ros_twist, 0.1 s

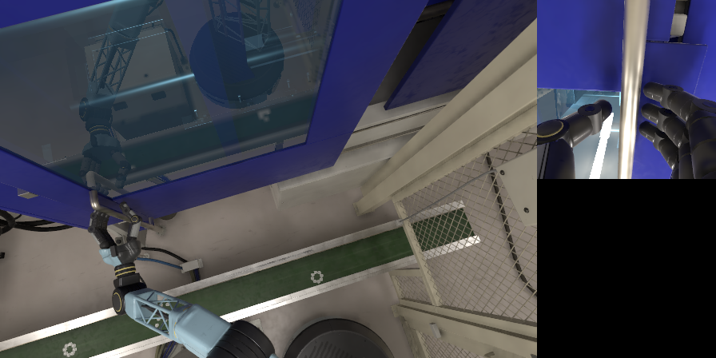R 1099 -246 1100, 71 -71 0, 71 71 0, 38, tips 0 -32 176, 30 30 178, 0 30 177, -30 30 178. Camera 564 -317 2203, 13 -22 -97, -88 -47 -1

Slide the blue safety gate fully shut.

twist: {linear: {x: -0.033, y: 0.042, z: 0.002}, angular: {x: 0.00, y: 0.00, z: 0.00}}
gripper: {position: 0.049}
thumb: {thumb_x: 0.000, thumb_y: -0.029, thumb_z: -0.001}
index: {index_x: 0.000, index_y: 0.030, index_z: -0.007}
middle: {middle_x: 0.000, middle_y: 0.031, middle_z: -0.007}
ring: {ring_x: 0.000, ring_y: 0.031, ring_z: -0.007}
